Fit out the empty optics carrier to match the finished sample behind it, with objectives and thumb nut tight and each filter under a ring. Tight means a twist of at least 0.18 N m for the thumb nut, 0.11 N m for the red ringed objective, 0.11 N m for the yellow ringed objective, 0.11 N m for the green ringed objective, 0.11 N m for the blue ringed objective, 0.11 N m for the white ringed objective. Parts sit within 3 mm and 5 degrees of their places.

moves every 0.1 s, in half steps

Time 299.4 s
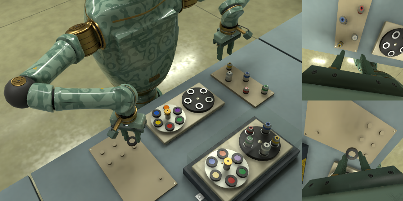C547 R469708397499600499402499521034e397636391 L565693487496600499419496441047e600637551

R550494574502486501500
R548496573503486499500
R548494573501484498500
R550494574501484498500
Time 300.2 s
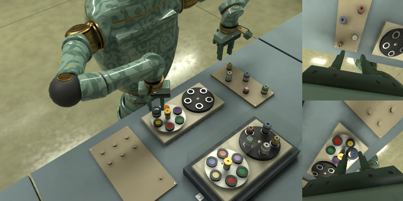C547 R490705430499600499400498497034e433632387 L565693487496600499419496441047e600637551

R542504564503488499500
R535516553503488499500
R521528534501492498500
R508536517
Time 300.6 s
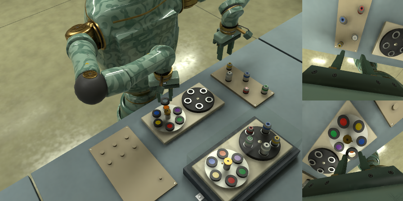C547 R497708441499600499401498489034e448634389 L565693487496600499419496441047e600637551

R502534504
R500528500
R500522500
R500516500
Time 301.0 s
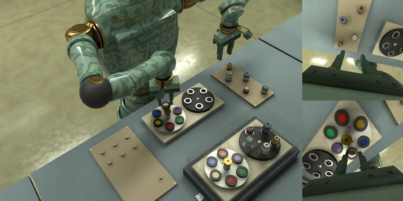C547 R498715441499600499401499489034e450639389 L565693487496600499419496441047e599637551

R499510502
R499506502
hold
R500500500
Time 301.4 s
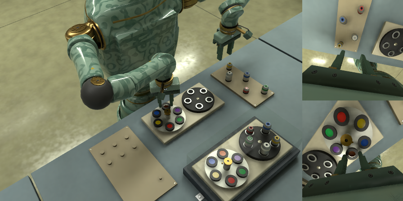C547 R498716442499600499401499489034e450640389 L565693487496600499419496441047e599637551

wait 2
R499500502500500500506
hold
R501500503
R500502504
hold
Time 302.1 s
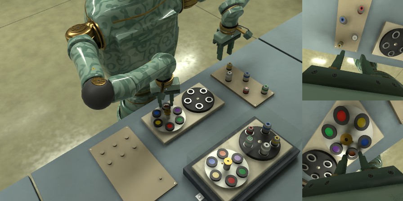C547 R498717442499600499401499489034e451640390 L565693487496600499419496441047e600637551

R499502502
R499502502
R499502502
hold
hold
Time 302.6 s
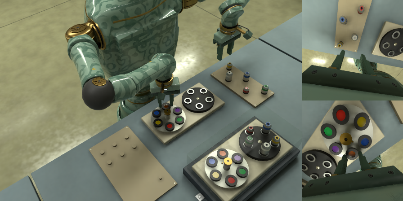C547 R498718442499600499401499489034e451640390 L565693487496600499419496441047e600637551

R500500500
hold
R498500499
hold
R500500500
R500502500
